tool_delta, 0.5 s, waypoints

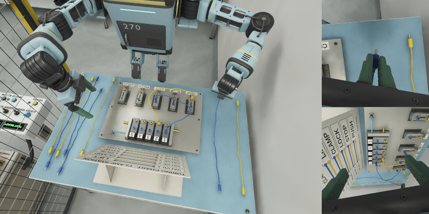R -258 573 364, 37 93 4, -9 -1 100, 110. L 342 804 566, 20 91 37, 88 0 -48, 11. Base. Camera 911, 1 86 51, 100 -1 0

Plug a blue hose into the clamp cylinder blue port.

R500500500 L527450434489454546489 B500500500
